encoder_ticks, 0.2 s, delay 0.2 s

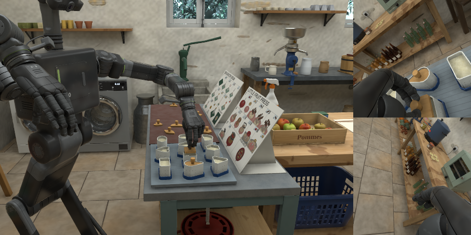R joints 138 85 -107 123 -93 84 -141, 371 -361 362, 0 0 -100, 100 0 0, 96, tips 15 -12 123, 21 106 124, 4 106 125, -13 107 122, -28 104 102. L joints 61 60 -71 109 72 -50 3, 461 199 114, 3 -2 -100, -71 71 -3, 10, tips 14 -35 123, 23 -60 125, 6 -59 125, -10 -43 56, -22 -42 51. Torso joints 380. Base. Camera 902 -796 587, -43 85 -32, 89 45 0
3618,3009,826,3449,993,3004,439,96,15,-12,123,21,106,124,4,106,125,-13,107,122,-28,104,102,2744,2727,1237,3290,2866,1484,2085,10,14,-35,123,23,-60,125,6,-59,125,-10,-43,56,-22,-42,51,380,0,0,2048

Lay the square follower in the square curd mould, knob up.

3618,3009,826,3449,993,3004,439,96,15,-12,123,21,106,124,4,106,125,-13,107,122,-28,104,102,2740,2730,1239,3284,2881,1487,2080,0,15,-45,120,22,-53,123,6,-54,122,-10,-43,56,-21,-41,51,380,0,0,2048
